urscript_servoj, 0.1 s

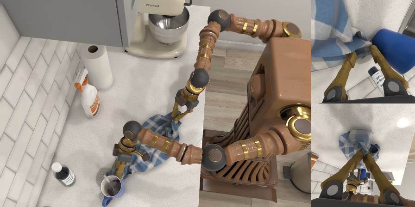R joints 107 -2 82 84 88 62 -137, 473 161 86, 32 35 -88, -73 68 0, 3. L joints 85 28 102 46 -132 -87 25, 677 408 29, 24 48 -84, -20 88 44, 37. Torso joints 355. Camera 487 723 1118, 7 -51 -86, -99 -14 0
servoj([1.8599, -0.0294, 1.4299, 1.4730, 1.5298, 1.0750, -2.3943]) # right
rq_move(247) # right
servoj([1.4908, 0.4960, 1.7849, 0.7965, -2.3022, -1.5238, 0.4281]) # left
rq_move(161) # left
set_torso([0.355])

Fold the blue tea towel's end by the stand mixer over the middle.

servoj([1.8487, -0.0640, 1.4291, 1.4175, 1.5369, 1.0751, -2.4176]) # right
rq_move(240) # right
servoj([1.4677, 0.4814, 1.7821, 0.7571, -2.2905, -1.4907, 0.3991]) # left
rq_move(138) # left
